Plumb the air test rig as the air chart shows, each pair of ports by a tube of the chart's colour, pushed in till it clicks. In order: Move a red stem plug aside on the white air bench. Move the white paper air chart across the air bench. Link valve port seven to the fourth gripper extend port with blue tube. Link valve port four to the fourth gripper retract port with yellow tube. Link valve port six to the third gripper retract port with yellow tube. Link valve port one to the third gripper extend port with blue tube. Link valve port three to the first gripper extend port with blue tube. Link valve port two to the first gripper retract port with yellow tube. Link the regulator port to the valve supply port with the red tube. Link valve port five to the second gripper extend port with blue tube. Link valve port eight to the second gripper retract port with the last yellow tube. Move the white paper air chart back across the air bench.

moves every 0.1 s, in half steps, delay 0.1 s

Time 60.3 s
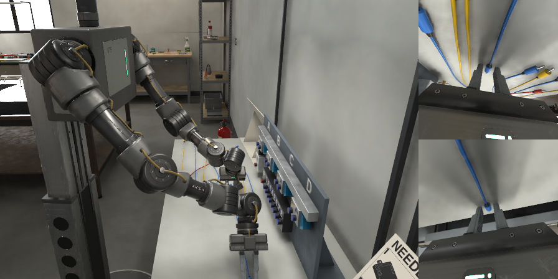C522 R528684423501578438600500503024e462604440 L523685562498585552400500495024e464611574

R500502500 L500502500
hold
hold
R500500500500500500476 L500500500500500500476
hold
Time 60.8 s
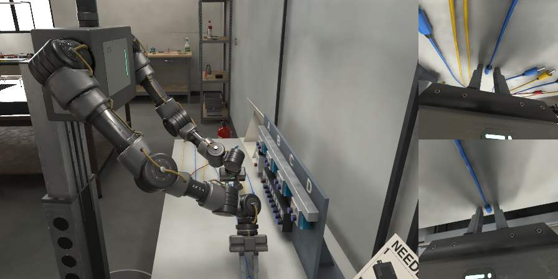C522 R528685423502578438600500503024e462604440 L523685562498585552400501496024e464611573

hold
hold
hold
hold
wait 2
R498486504 L500486498
